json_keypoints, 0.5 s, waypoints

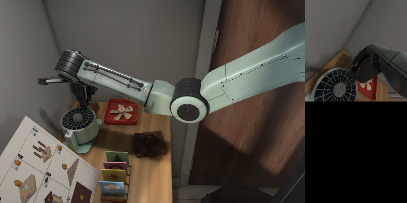R 753 -238 864, 2 1 -100, 12 -99 0, 28, tips 19 32 149, 30 79 150, 8 80 149, -13 49 79. Base. Camera 468 411 1426, 3 -76 -65, -100 -4 0
{"arm": {"points": [751.1, -239.1, 983.8, 750.2, -214.4, 863.9, 756.0, -262.2, 863.7], "thumb": [19.2, 32.4, 149.1], "index": [30.4, 79.4, 149.8], "middle": [8.4, 79.9, 149.4], "ring": [-13.1, 48.5, 79.2]}, "base": [0.0, 0.0, 0.000]}

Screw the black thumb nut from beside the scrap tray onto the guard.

{"arm": {"points": [750.9, -240.1, 983.9, 744.4, -216.2, 864.0, 760.9, -261.5, 863.8], "thumb": [19.3, 32.6, 149.1], "index": [30.4, 79.5, 149.7], "middle": [8.4, 79.7, 149.2], "ring": [-13.2, 48.5, 79.4]}, "base": [-0.1, 0.0, 0.000]}
